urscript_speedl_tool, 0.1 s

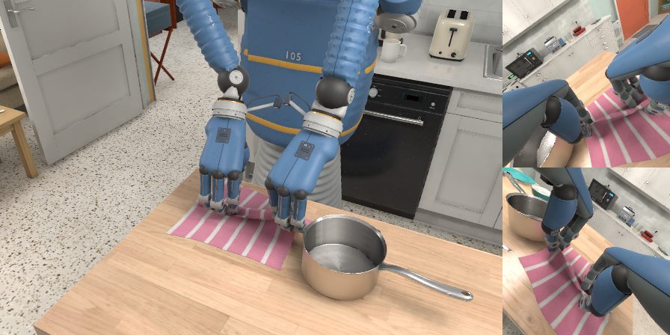R -46 706 873, 1 100 1, -22 1 -98, 19, tips 26 53 198, 37 97 200, 7 97 199, -22 98 193. L 88 672 773, 0 100 1, 55 -1 83, 0, tips 25 -62 198, 36 -84 201, 8 -81 199, -22 -81 194. Camera 737, 0 57 82, 100 -1 0

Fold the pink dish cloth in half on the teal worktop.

speedl(in_tool([-0.002, -0.002, 0.012, 0.00, 0.00, 0.00]), a=5) # right
rq_move(223) # right
set_thumb([0.000, 0.000, 0.000]) # right
set_index([0.000, 0.000, 0.000]) # right
set_middle([0.000, 0.000, 0.000]) # right
set_ring([0.000, 0.000, 0.000]) # right
speedl(in_tool([0.000, 0.000, 0.000, 0.00, 0.00, 0.00]), a=5) # left
rq_move(255) # left
set_thumb([0.000, 0.000, 0.000]) # left
set_index([0.000, 0.000, 0.000]) # left
set_middle([0.000, 0.000, 0.000]) # left
set_ring([0.000, 0.000, 0.000]) # left
